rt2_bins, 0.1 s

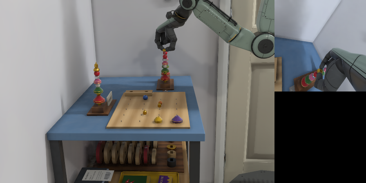R 535 -32 931, 5 -5 -100, 76 -64 7, 7, tips 22 37 129, 24 71 131, 8 54 77, -13 52 68. Base. Camera 276 1308 1155, 27 -92 -29, -96 -27 -4

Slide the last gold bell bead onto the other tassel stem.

0 128 128 127 128 128 128 255 128 128 128 128 128 128 128 128 128 128 128 128 128 128 128
